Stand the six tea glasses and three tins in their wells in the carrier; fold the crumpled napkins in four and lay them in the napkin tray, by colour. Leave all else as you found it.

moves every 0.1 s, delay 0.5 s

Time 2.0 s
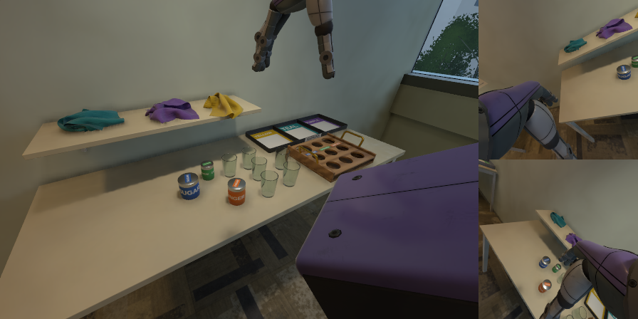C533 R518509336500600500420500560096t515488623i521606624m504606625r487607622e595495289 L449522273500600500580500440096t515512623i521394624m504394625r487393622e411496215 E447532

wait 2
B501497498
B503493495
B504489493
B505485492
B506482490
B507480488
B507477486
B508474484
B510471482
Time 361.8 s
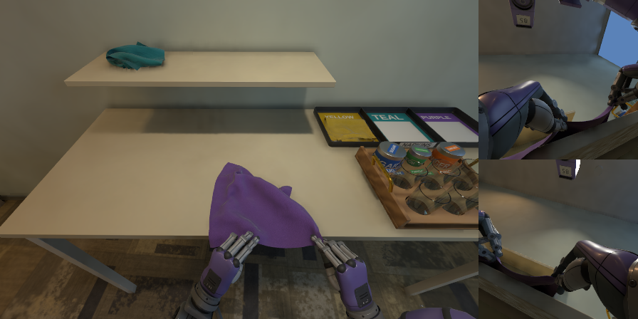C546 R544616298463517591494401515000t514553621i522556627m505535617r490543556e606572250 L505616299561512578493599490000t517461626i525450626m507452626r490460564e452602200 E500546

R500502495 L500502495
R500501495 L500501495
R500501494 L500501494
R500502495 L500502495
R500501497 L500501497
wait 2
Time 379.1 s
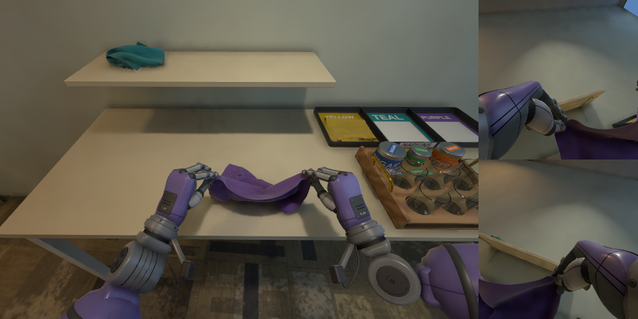C546 R538588324463542583496410544000t514553621i522556627m505535617r490543556e616551251 L480588326547541578496590456000t515461625i524451625m507452626r490457556e425601212 E500546

L501499499500501500500
L501500499
L501500500
L501500499501501500500
L501500499
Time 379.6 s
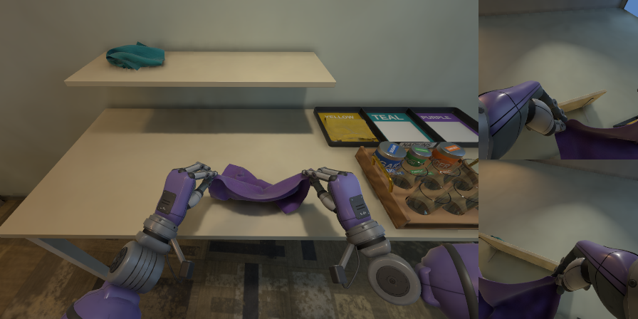C546 R538588324463542583496410544000t514553621i522556627m505535617r490543556e616551251 L481588326547540579497590457000t515461625i524451625m507452626r490457556e426602211 E500546

hold
L501500500
hold
hold
hold
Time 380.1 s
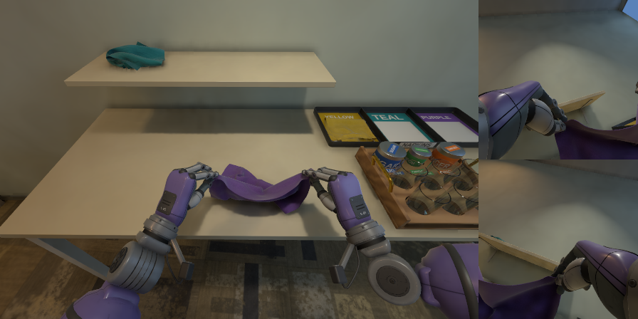C546 R538588324463542583496410544000t514553621i522556627m505535617r490543556e616551251 L481588325549539578496590457000t515461625i524451625m507452626r490457556e426602212 E500546

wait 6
Le503501499
Le504501498
Le505501498
Le507502497
Le511502496
Le517503495
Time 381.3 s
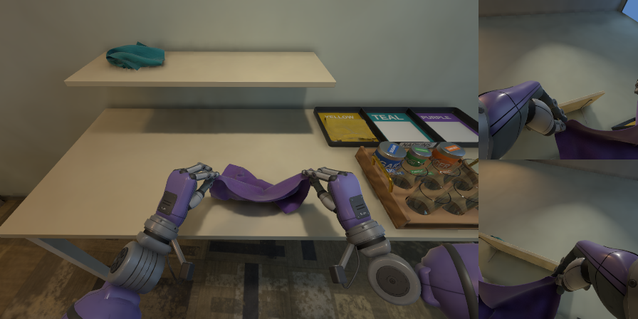C546 R538588324463542583496410544000t514553621i522556627m505535617r490543556e616551251 L481588325549539578496590458000t515461625i524451625m507452626r490457556e426602211 E500546

L501500500500501500500e526504493
Le535505492
R500498501499500500500 L500499501500501499500e533504496
R500494504498500500500 L499497503503502498500e515503503
R500491507496500500500 L497493507505503496500
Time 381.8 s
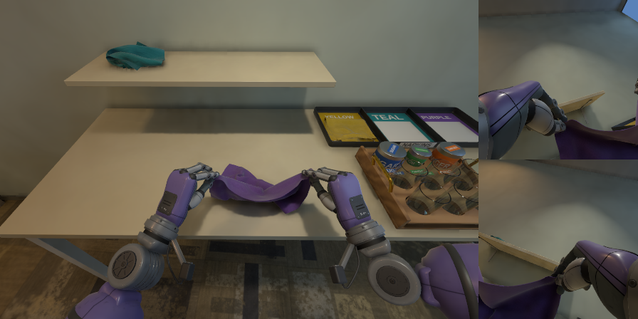C546 R538588324463542583496410544000t514553621i522556627m505535617r490543556e616551251 L481588325549539578496590458000t515461625i524451625m507452626r490457556e432603209 E500546

R501487510495500500500 L496488510505504495500
R501485511494500500500 L497486512504504495500e497502518
R501485512493500500500 L498486512502505496500e489502520
R500484512493500500500 L497486512500506497500e484501521
R501483513493500500500 L496485513499506497500e477499522
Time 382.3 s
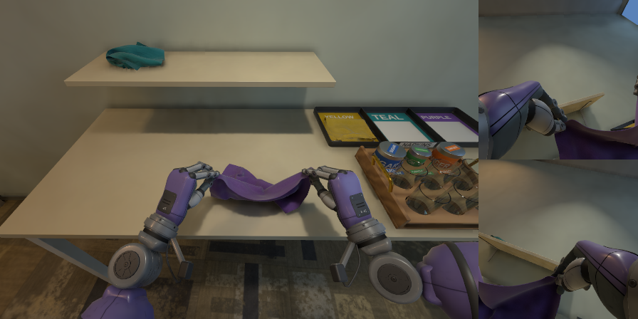C546 R538586325463544582496411546000t514553621i522556627m505535617r490543556e617549250 L481586326552535578497592460000t515461625i524451625m507452626r490457556e444605209 E500546

R501483512493500500500 L496485513498506498500
R500484511493500500500 L497485512496507499500
R500483511493500500500 L498483511494507500500
R501482511493500500500 L498482511493508501500
R501482509493500500500 L497481510492508502500e442469534
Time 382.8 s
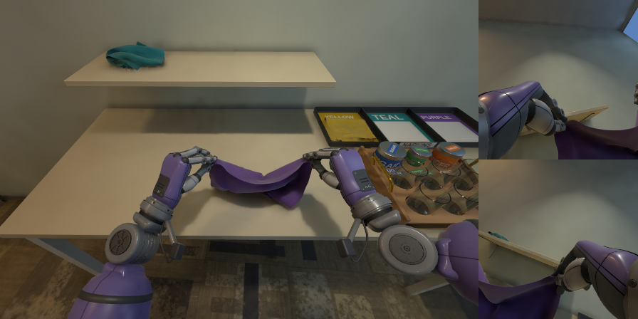C546 R539579332463554576496418557000t514553621i522556627m505535617r490543556e619543249 L480579332562528574501593464000t515461625i524451625m507452626r490457556e438605221 E500546

R501482508494500500500 L497481510490507503500e453469532
R501481507494500500500 L498480508489507503500e476479527
R502481507494501500500 L499479508487506504500
R502481507494501500500 L500479507486504505500
R501481506494500500500 L500479507486501506500
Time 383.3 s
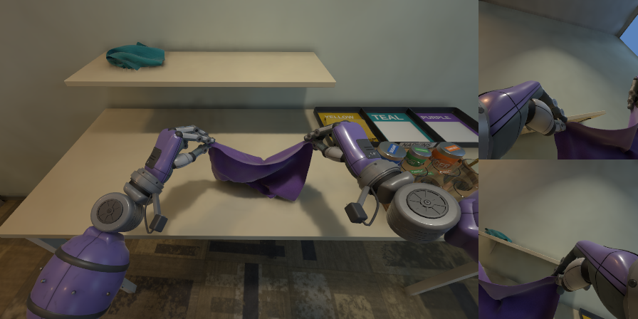C546 R539571337462562569497425566000t514553621i522556627m505535618r490543556e620538250 L479571338570533563497590457000t515461625i524451625m507452626r490457556e418600233 E500546

R500480506494500500500 L500479506486498506500
R501481505495500500500 L500480504487495506500
R501480505495500500500 L500480504488493506500
R501480504494500500500 L500480504489492505500
R501481504494500500500 L500481504491492505500
